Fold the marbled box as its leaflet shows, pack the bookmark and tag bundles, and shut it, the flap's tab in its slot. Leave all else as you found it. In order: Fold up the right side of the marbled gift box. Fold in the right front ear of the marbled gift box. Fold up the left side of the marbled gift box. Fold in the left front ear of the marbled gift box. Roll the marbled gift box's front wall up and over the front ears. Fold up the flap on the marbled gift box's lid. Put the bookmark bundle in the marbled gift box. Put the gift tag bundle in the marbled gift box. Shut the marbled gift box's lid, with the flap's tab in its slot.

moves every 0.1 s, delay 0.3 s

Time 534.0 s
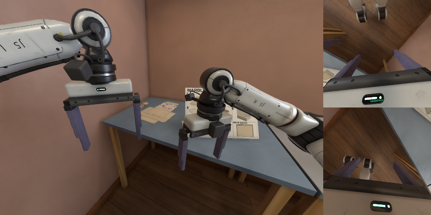C522 R531576317500600500595500532128e598541308 L464552313500600500405500468128e412509264

hold
R500498500 L500498500
R500491500e500491500 L500491500e500491500
R500483500e500482500 L500483500e500482500
R500477500e500478500 L500477500e500478500
R500474500e499477501 L500474500e502477500
R500476500e499478501 L500476500e501478500
R500479500e500479500 L500479500e500479500
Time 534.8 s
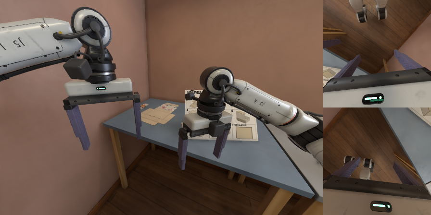C522 R531575317500600500595500532128e598542309 L464552313500600500405500468128e412510264

R500480500e500480500 L500480500e500479500
R500482500e501481500 L500482500e499480500
R500488500e502484499 L500488500e498484500
Le498493500
hold
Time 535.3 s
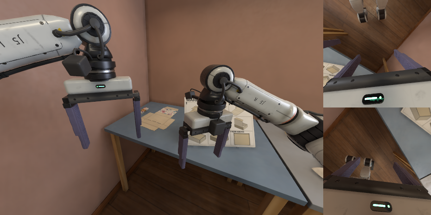C522 R532574317500600500595500532128e598542309 L464551313500600500405500468128e413509264

hold
hold
hold
R489503501500502500460e493496504 L494506504500490499460e495496495
R478506503500505500460e485491508 L488514508500480498460e490497493
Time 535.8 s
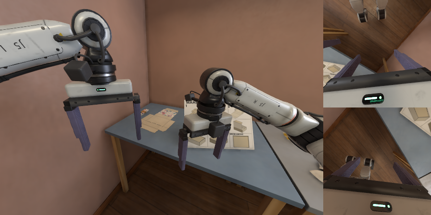C522 R532576317500600500595500532128e598541308 L464552313500600500405500468128e412509264

R473507505500506500460e482489509 L484517509500475497460e487502494
R473507506500505500500e483487508 L484517509499473497500
R474507506500505501460e482487507 L485517509499471497460
R474506505500506501460e481490507 L484517509499468498460
R474506504501506500460e481488506 L485517509498467498460
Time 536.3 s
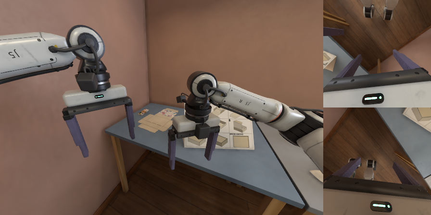C522 R522579319500600500597500525114e593538311 L459558316503600500420503441110e409508262

R475506504501505500460e481487505 L486516509497466497460
R475506505500505501460e481492505 L486516509497465497460
R475506505500506501475 L486516510497464498500
R475506505500506501500 L486517509497464498500
R475507505500505500500 L486517509496464498500
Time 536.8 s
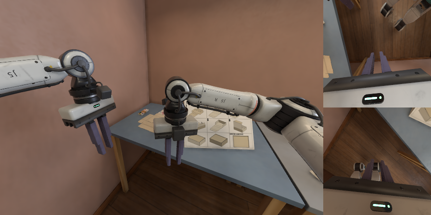C522 R508582321500600500599500515015e582531315 L451568321508600499470502405011e403512261

R475507505501505500500 L485517509496464498500
R474507505501505501500 L484517509496464498500
R474507505500505501500 L485517509495465498500
R475507505500506500500 L486518509494466498500
R475508505500506500500 L486517510495467498500
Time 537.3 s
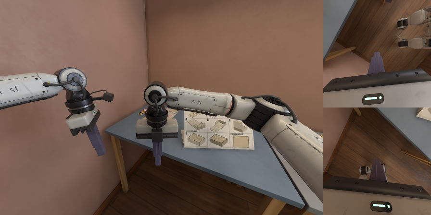C522 R494586324500600500600500504000e569531318 L442577325513599499539494408000e400516260

R475508505501505501500 L485516509495468499500
R474507505501505501500 L485516508494471499500
R475507505500506500500 L486516509495473499500
R475508504500506500500 L486516509495475499500
R477507503501505501500 L487514508495479499500
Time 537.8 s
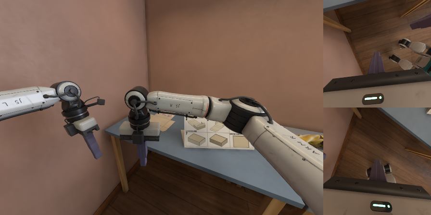C522 R480590326500600500600500494000e555532319 L434587330517598498585484450000e398521261

R486504502 L492509505497488499500
R494502501 L497503502500496500500
R498500501500500500500 L499500500501499500500
R500500500
L500500500500500500500
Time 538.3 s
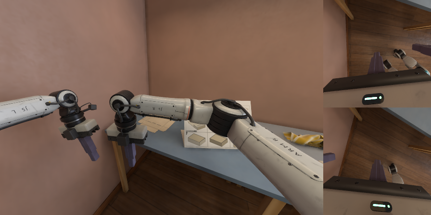C522 R469593328500600500599500485000e543533317 L429593334521598496597479485000e399526263

hold
hold
hold
Re501492499
Re500480497
Re500471494
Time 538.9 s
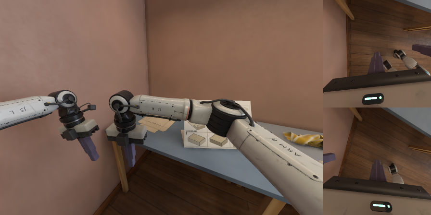C522 R469594328500600500599500485000e542533317 L428593334521598497597479486000e398526263

Re500469492
Re497471491
Re495472490
Re494473488
Re492474487 L500500500
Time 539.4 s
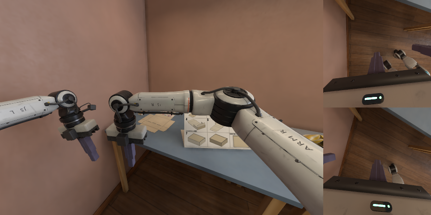C522 R469594328500600500599500485000e542522315 L428593334521598497597479486000e399526263

Re491476486
Re490477484
Re491483487
hold
hold
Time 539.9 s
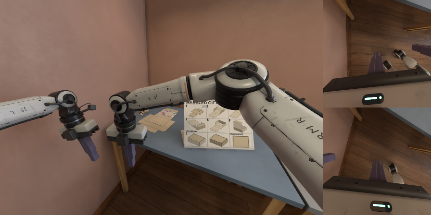C522 R469594328500600500599500485000e537506306 L428594334521598497597479486000e399526263

hold
hold
B502500498
B509500487
B520499469
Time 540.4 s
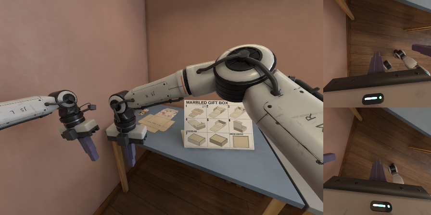C522 R469594328500600500599500485000e536504305 L428594334521598497597479486000e399526263

R501501502 L501501502 B531499453
L502501503 B538498444
B540498442
B536498448
B526499460
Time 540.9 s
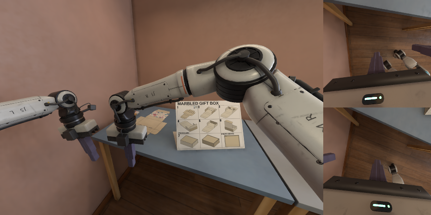C522 R469594328500600500599500485000e535504303 L429593334521598497597479486000e398526258

B514500478
L499499497 B506500493
R499499498 B508500499
R499500500 B518500497
B531500493
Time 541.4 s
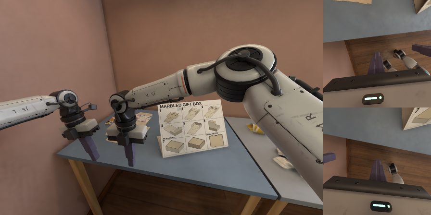C522 R469594328500600500599500485000e536504304 L429594334520598497597479486000e399526263

B541499490
B549499487
B556499486
B561500485
L499501501 B564499484
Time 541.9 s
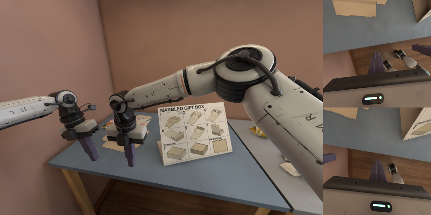C522 R469594328500600500599500485000e537504302 L428594334521598497597479486000e399526260

B565499484
B565499484
B563499484
B560499485
B555499487
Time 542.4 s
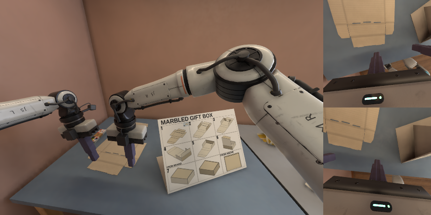C522 R469594328500600500599500485000e537504301 L428594334521598497597479486000e399526259

B548500488
B540500490
B531500492
B521500495
B510500497
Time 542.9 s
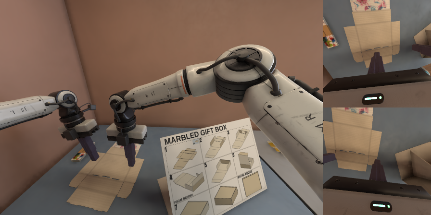C522 R469594328500600500599500485000e537504302 L428594334521598497597479486000e399526260

hold
hold
hold
hold
hold
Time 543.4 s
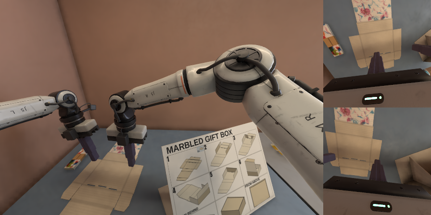C522 R469594328500600500599500485000e536504305 L428594334521598497597479486000e399526263

hold
R514518498 L500518500
R526536496e522511513 L499537499
R520543498e516519515 L500544499
R509541500e505523513 L500539500
R503527499e502518509 L499525500
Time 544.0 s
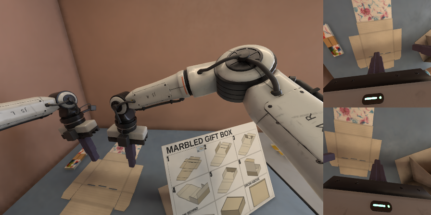C522 R471597328500600500599500486000e538504306 L428596334521598497597479486000e398527263

R501511499e503510505 L500510500
Re502504502 L500502500
R500500500
hold
hold
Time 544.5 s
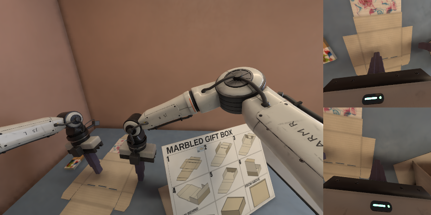C522 R477614327500600500599500485000e543513312 L428613334521598497597479486000e397535264

hold
R500510500 L499510500
R499520499 L499519500
R497519500 L499519501
R496512501 L499512501
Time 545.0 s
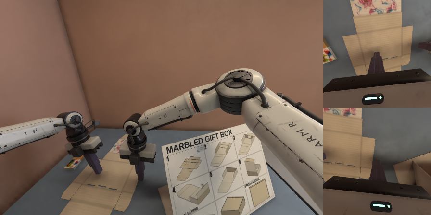C522 R477614327500600500599500485000e543514312 L428614334521598497597479486000e397535264

R495506500 L500506500
R493503501
R492501502
R492501501
R493499501
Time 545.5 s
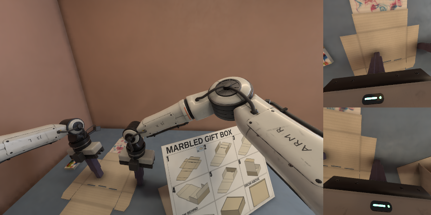C522 R475621327501600500599500485000e540518313 L427620334521598497597479486000e397539265

R495496501
R496493500
R496491500501500502500
R495490500501500506500
R494490501501500510500
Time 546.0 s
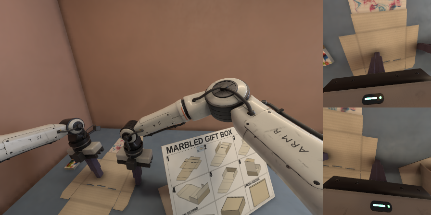C522 R473620327501600500599499485000e538519313 L427620334520598497597480486000e398538265

R493490502502500513500
R491489502502500514500
R488489502502500513500
R486491502502500510500e510496500
R484493503501500507500e501498499
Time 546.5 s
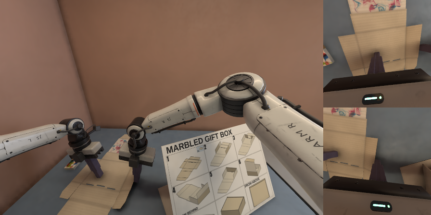C522 R471616328486599503598514485000e545516313 L427620334520598497597480486000e397538265

R481495504501500506500
R480497503500500504500
R481499503500500503500
R481503503
R482506502
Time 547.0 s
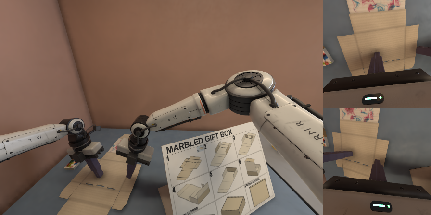C522 R462611329471596505594530486000e549515313 L427620334520598497597479486000e398538265

R484509502
R487511502
R492508502
hold
R500500500
